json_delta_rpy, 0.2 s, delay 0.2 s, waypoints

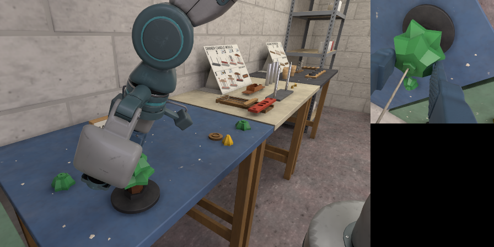R 406 318 896, 33 19 -92, -70 70 -11, 51. Camera 66 435 1125, 73 -56 -38, -61 -79 1

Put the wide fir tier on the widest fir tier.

{"arm": {"position": {"x": -0.2, "y": 0.1, "z": -0.4}, "rotation": {"roll": 0.1, "pitch": 0.1, "yaw": 0.0}, "grip": 0.80}}
